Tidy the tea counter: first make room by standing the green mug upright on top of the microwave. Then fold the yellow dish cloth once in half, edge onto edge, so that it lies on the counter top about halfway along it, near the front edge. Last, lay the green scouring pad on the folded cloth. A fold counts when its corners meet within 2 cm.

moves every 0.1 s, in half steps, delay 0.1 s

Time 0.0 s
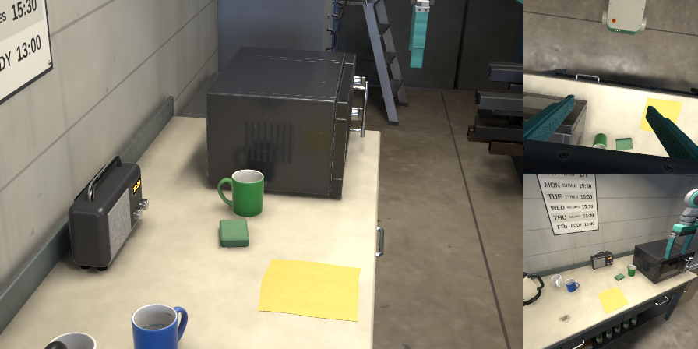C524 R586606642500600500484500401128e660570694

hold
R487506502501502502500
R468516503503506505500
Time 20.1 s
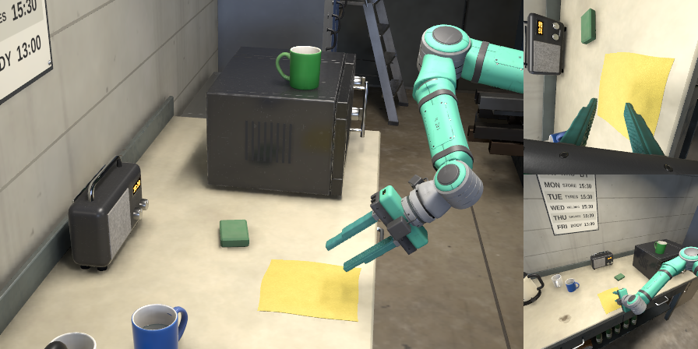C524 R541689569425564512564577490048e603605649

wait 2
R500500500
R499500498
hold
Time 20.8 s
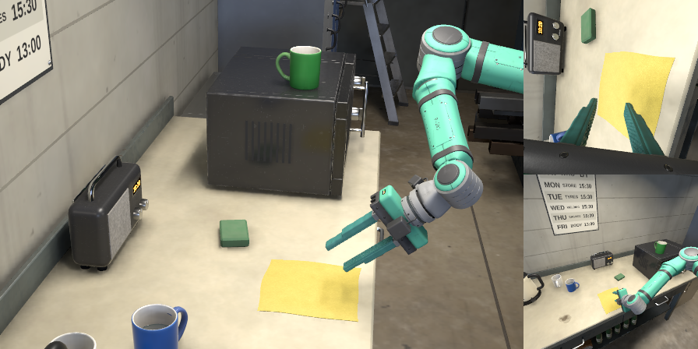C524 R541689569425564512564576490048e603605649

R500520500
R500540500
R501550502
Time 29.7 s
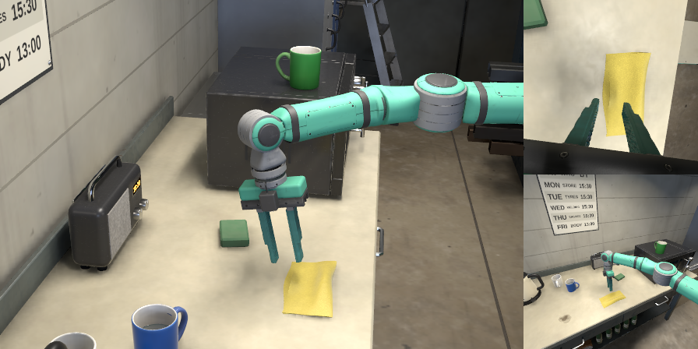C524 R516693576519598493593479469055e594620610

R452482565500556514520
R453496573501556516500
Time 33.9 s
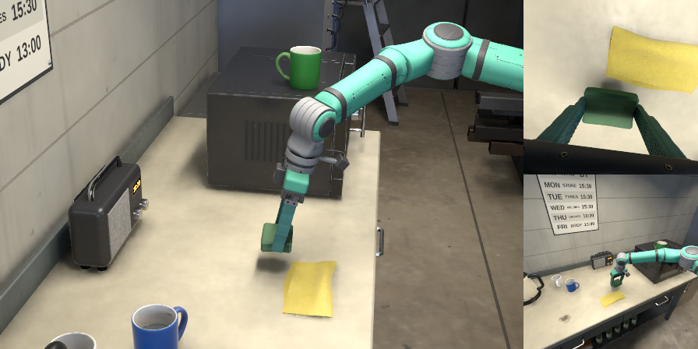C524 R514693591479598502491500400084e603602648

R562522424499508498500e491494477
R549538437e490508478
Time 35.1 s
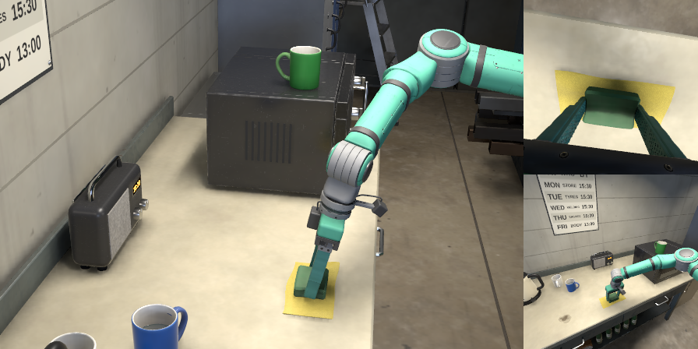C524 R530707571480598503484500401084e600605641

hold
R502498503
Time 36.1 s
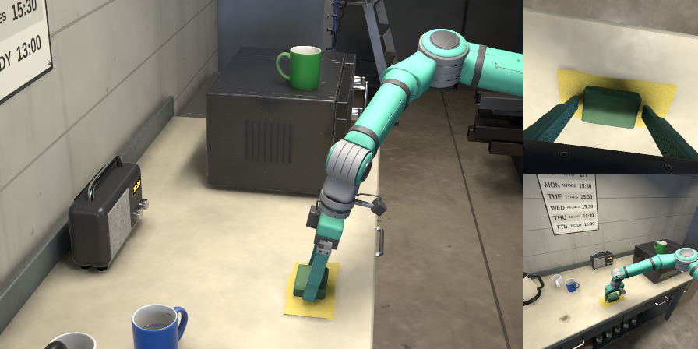C524 R529707572480598503484500401113e600605642

R502476499
R503452498e507468503
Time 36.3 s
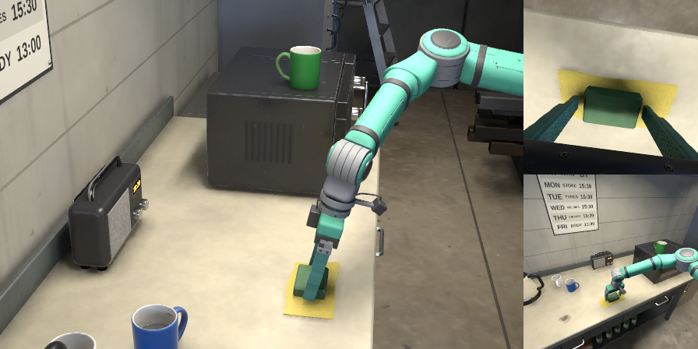C524 R530707573480598504484500401113e601605642

R513426494e512450506
R524412493e517442510
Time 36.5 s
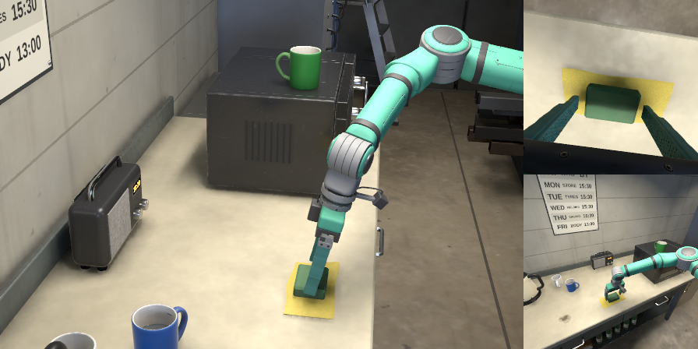C524 R530702572479598503484500401113e601602643

R537410494e520438515
R544416494e523442516
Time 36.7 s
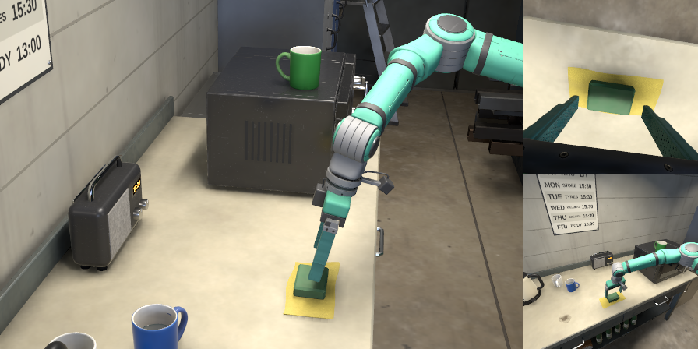C524 R533692571479598503485500401113e603595644

R537436494
R526458499e510484515
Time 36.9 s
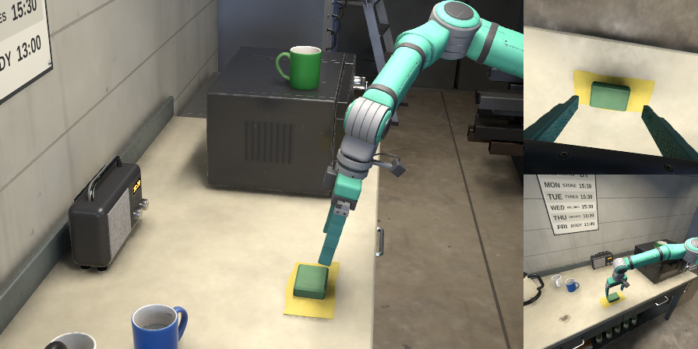C524 R537683571479598503485500401113e605589646

R512480499e504502509
R503494501
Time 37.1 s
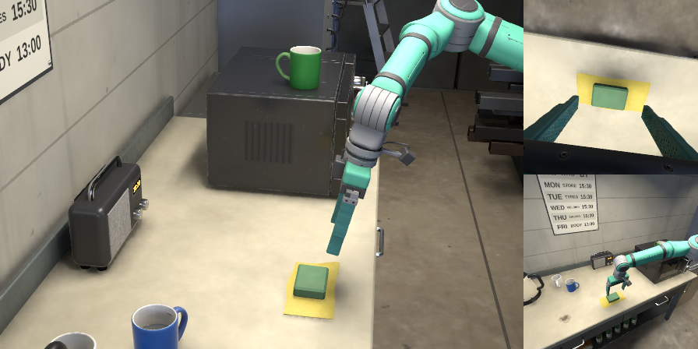C524 R540678570479598503485500401113e607587647

hold
hold
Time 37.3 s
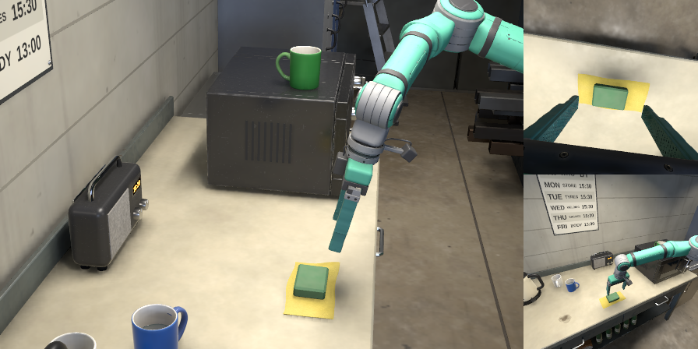C524 R541677570479598503485500401113e607587647

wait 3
R502500499
hold
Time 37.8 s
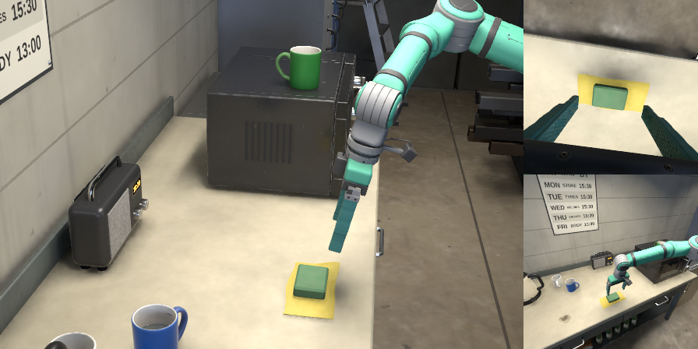C524 R541677570480598503485500401113e607587647

hold
hold
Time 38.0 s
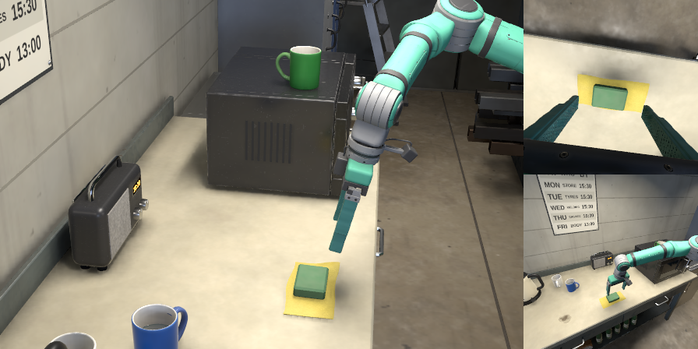C524 R541677570480598503484500401113e607587647

R500500500
R502500499
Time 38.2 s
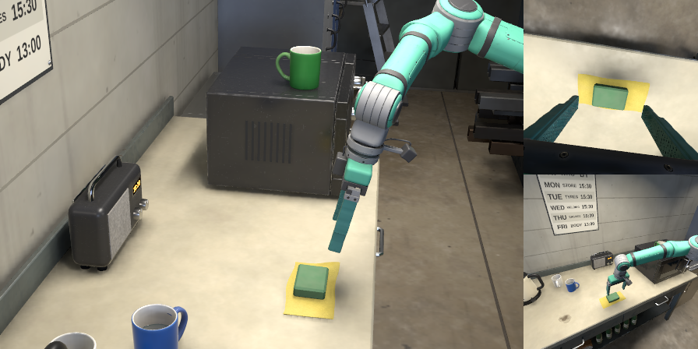C524 R541677570480598503484500401113e607587647

R500500500
R498500501
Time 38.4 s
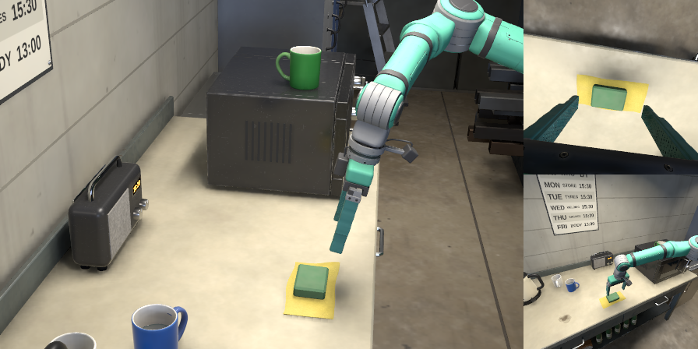C524 R541677569480598503485500401113e607587647

R498500504
hold
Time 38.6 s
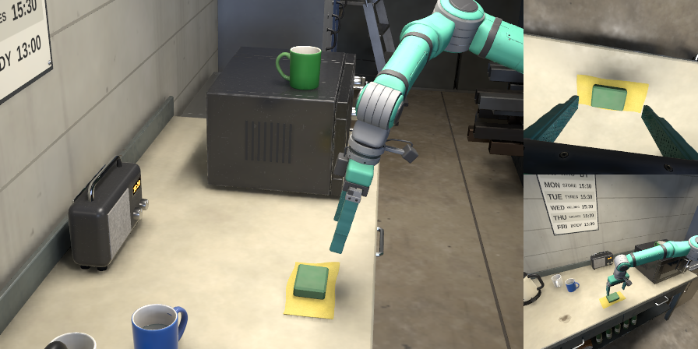C524 R541677570480598503484500401113e607587647

hold
hold
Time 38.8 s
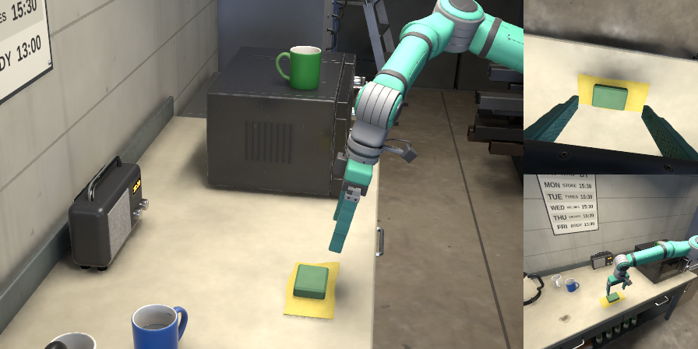C524 R541677570480598503484500401113e607587647

hold
hold
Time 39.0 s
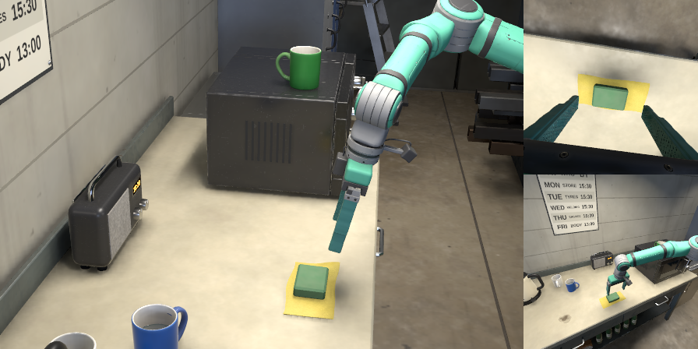C524 R541677570480598503484500401113e607587647

hold
R501500497
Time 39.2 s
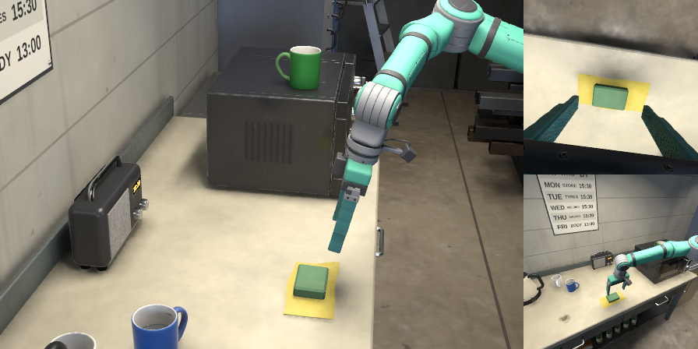C524 R541677571480598503484500401113e607587648

hold
hold
R501500497
hold
hold
hold
R499498503
hold
hold
hold
hold
hold
hold
hold
R503500498
R502500499
R498500501
R498500504
R498500504
hold
hold
hold
R502500496
hold
R501500497
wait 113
done
